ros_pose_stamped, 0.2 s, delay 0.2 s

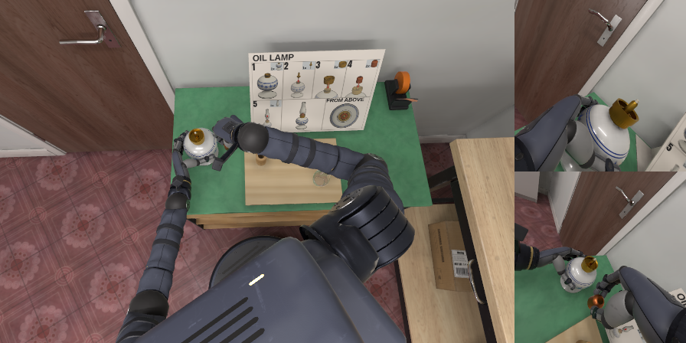R 459 -194 911, 0 -1 -100, 99 11 -1, 19, tips 15 29 124, 23 62 126, 6 65 125, -10 43 56, -22 42 51. L 556 -131 807, 20 -94 -26, -98 -21 0, 96, tips 16 17 119, 22 -105 123, 5 -107 124, -12 -106 122, -28 -104 103. Base. Camera 132 -56 1753, 23 -18 -96, -61 -79 0
right_pose: {position: {x: 0.4591, y: -0.1939, z: 0.9106}, orientation: {x: 0.668, y: 0.744, z: -0.004, w: 0.001}}
right_gripper: {position: 0.0193}
right_thumb: {thumb_x: 0.0148, thumb_y: 0.0290, thumb_z: 0.1240}
right_index: {index_x: 0.0234, index_y: 0.0622, index_z: 0.1256}
right_middle: {middle_x: 0.0062, middle_y: 0.0645, middle_z: 0.1254}
right_ring: {ring_x: -0.0103, ring_y: 0.0428, ring_z: 0.0557}
right_little: {little_x: -0.0218, little_y: 0.0415, little_z: 0.0506}
left_pose: {position: {x: 0.5565, y: -0.1310, z: 0.8074}, orientation: {x: 0.618, y: -0.499, z: 0.472, w: 0.383}}
left_gripper: {position: 0.0960}
left_thumb: {thumb_x: 0.0158, thumb_y: 0.0174, thumb_z: 0.1190}
left_index: {index_x: 0.0220, index_y: -0.1053, index_z: 0.1235}
left_middle: {middle_x: 0.0047, middle_y: -0.1069, middle_z: 0.1240}
left_ring: {ring_x: -0.0124, ring_y: -0.1056, ring_z: 0.1216}
left_little: {little_x: -0.0284, little_y: -0.1036, little_z: 0.1027}
base: {forward: 0.0000, left: 0.0000, turn_left: 0.000}

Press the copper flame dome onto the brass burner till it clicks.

right_pose: {position: {x: 0.5372, y: -0.1483, z: 0.9412}, orientation: {x: 0.624, y: 0.782, z: -0.002, w: 0.000}}
right_gripper: {position: 0.0040}
right_thumb: {thumb_x: 0.0167, thumb_y: 0.0550, thumb_z: 0.1150}
right_index: {index_x: 0.0214, index_y: 0.0492, index_z: 0.1216}
right_middle: {middle_x: 0.0053, middle_y: 0.0505, middle_z: 0.1194}
right_ring: {ring_x: -0.0106, ring_y: 0.0424, ring_z: 0.0560}
right_little: {little_x: -0.0214, little_y: 0.0415, little_z: 0.0506}
left_pose: {position: {x: 0.5566, y: -0.1312, z: 0.8064}, orientation: {x: 0.619, y: -0.498, z: 0.473, w: 0.382}}
left_gripper: {position: 0.0934}
left_thumb: {thumb_x: 0.0139, thumb_y: 0.0117, thumb_z: 0.1209}
left_index: {index_x: 0.0209, index_y: -0.0958, index_z: 0.1262}
left_middle: {middle_x: 0.0046, middle_y: -0.1046, middle_z: 0.1243}
left_ring: {ring_x: -0.0124, ring_y: -0.1056, ring_z: 0.1215}
left_little: {little_x: -0.0280, little_y: -0.1041, little_z: 0.1022}
base: {forward: 0.0000, left: -0.0001, turn_left: 0.000}
